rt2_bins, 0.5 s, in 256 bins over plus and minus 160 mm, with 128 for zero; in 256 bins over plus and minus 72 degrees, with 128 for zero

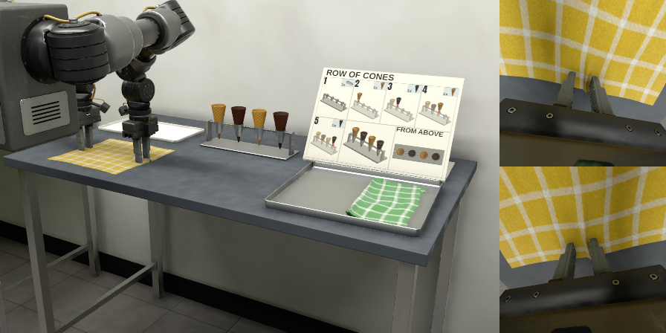R 527 -2 863, 0 0 -100, 100 -1 0, 24. L 532 239 863, 0 0 -100, -100 2 0, 24. Base. Camera -686 -1056 1369, 83 46 -32, 49 -87 0

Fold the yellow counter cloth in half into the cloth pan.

0 129 128 127 128 128 127 237 128 128 128 128 129 128 238 128 128 128
